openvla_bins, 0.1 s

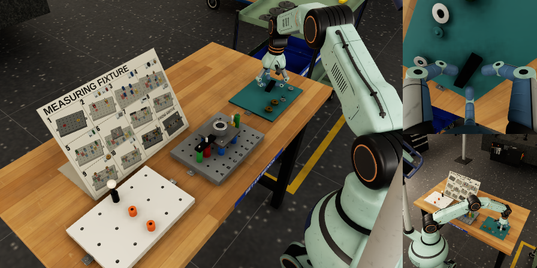R 285 -210 1332, -2 73 68, -88 -34 34, 47, tips 0 -32 133, 27 16 133, -28 16 133. Base. Camera 1619, 1 -73 -69

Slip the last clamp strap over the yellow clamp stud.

128 128 128 128 128 128 85 128 128 128 128 128 128 128 128 128 128 128 128
